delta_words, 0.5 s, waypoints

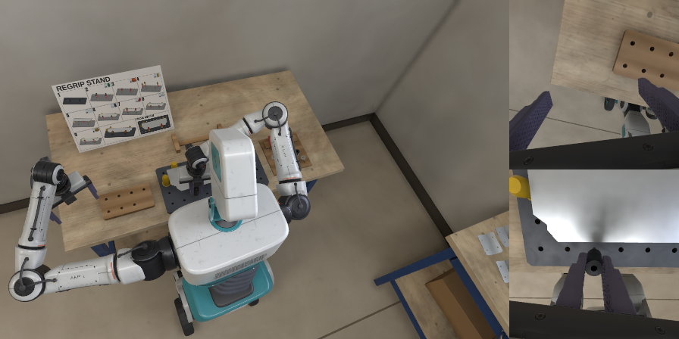R -50 1257 586, 0 100 -1, 97 0 23, 22. L -444 1159 446, 0 100 1, 71 0 70, 128. Base. Camera 1328, 13 87 48, 99 -15 0

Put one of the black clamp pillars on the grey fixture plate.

R down 4 away 1 tipaway 0 close 22 L right 0 B500500500
